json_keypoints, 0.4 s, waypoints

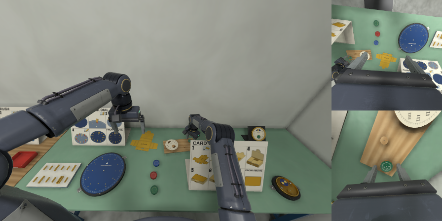R 653 -199 882, 0 0 -100, 75 66 0, 56. L 415 162 1243, 0 0 -100, 0 100 0, 110. Base. Camera 61 0 1621, 80 0 -60, 0 -100 0
{"right": {"points": [653.4, -198.6, 1001.8, 624.6, -223.4, 881.9, 681.7, -173.7, 881.8]}, "left": {"points": [415.5, 162.1, 1363.2, 415.3, 227.1, 1243.2, 415.3, 97.1, 1243.3]}, "base": [0.0, 0.0, 0.000]}

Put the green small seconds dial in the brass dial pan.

{"right": {"points": [653.6, -198.4, 1001.1, 645.6, -205.0, 881.1, 660.8, -191.7, 881.1]}, "left": {"points": [415.5, 162.3, 1363.2, 415.4, 227.2, 1243.1, 415.4, 97.2, 1243.2]}}
